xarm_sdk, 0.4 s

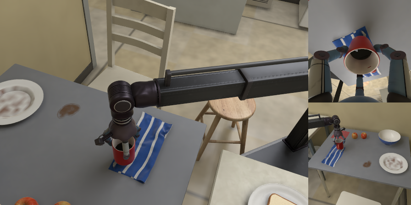R 940 -185 110, 0 0 -100, -18 -98 0, 71, tips 0 -39 146, 39 23 147, -40 24 147. Camera 1090 312 897, -31 -60 -73, -91 41 5
arm.set_servo_cartesian([940.2, -185.4, 110.2, 179.9, 0.0, -10.2])
arm.set_gripper_position(426)
arm.move_thumb(0.0, -39.1, 146.0)
arm.move_index(39.2, 23.3, 146.6)
arm.move_middle(-39.8, 23.5, 146.8)

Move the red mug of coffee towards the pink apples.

arm.set_servo_cartesian([940.6, -185.4, 84.1, 179.8, 0.0, -10.2])
arm.set_gripper_position(338)
arm.move_thumb(0.0, -29.1, 144.0)
arm.move_index(11.3, 16.3, 139.6)
arm.move_middle(-11.0, 14.1, 138.8)
